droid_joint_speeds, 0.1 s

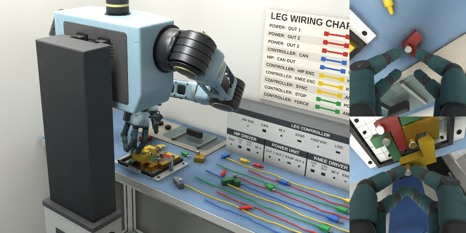R joints 54 -2 -97 93 -111 84 26, 207 115 86, -28 3 -96, -31 -95 6, 5, tips 19 -10 129, 19 11 130, -19 4 130, -19 -6 130. L joints 63 56 -97 104 -115 62 107, 423 230 54, 6 -4 -100, 62 78 0, 20, tips 18 18 131, 19 -18 131, -19 -18 131, -19 18 131. Torso joints 853. Base. Camera -854 -944 787, 72 59 -37, 64 -77 1

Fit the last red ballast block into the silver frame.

[-0.04, -0.13, -0.03, -0.25, 0.04, 0.05, -0.01, 1.00, 0.000, 0.000, 0.000, 0.000, 0.000, 0.000, 0.000, 0.000, 0.000, 0.000, 0.000, 0.000, -0.07, -0.09, -0.01, -0.17, 0.04, -0.06, -0.07, 0.89, 0.000, 0.000, 0.000, 0.000, 0.010, 0.000, 0.000, 0.000, 0.000, 0.000, -0.010, 0.000, 0.000, 0.000, 0.000, 0.00]
